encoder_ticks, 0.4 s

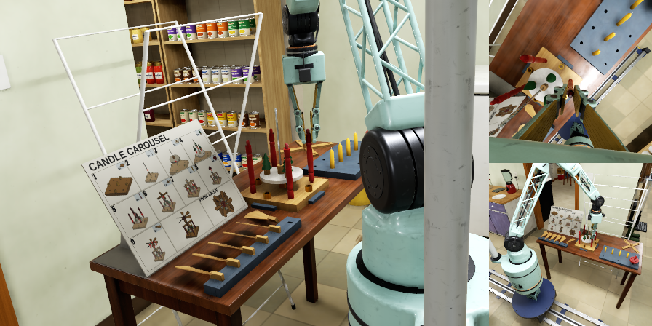R joints 61 28 112 0 41 12, 361 -589 177, 0 1 -100, -95 -30 0, 16. Torso joints 25. Base. Camera -14 801 579, 37 -87 -31, -93 -36 -11
2739,2364,3324,2050,2510,2179,16,25,0,0,2048

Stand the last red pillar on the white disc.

2738,2368,3328,2050,2502,2179,0,25,0,0,2048
